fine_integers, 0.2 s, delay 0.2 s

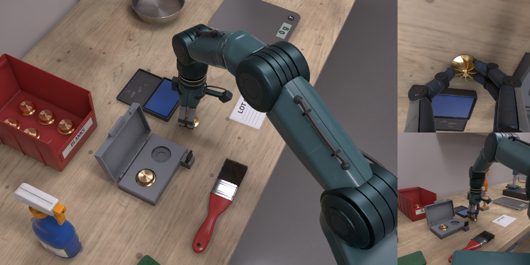R 607 131 19, -3 2 -100, -84 54 3, 23, tips 0 -18 122, 10 20 123, -10 19 123. Camera 9 331 891, 52 -19 -83, -31 -95 3
60683,13080,1851,14965,-27471,-473,2328,0,-1817,12198,967,2002,12275,-967,1901,12314

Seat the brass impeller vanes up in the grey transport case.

60632,13082,2300,14963,-27472,-468,828,0,-1243,12069,967,1615,12191,-967,1516,12225
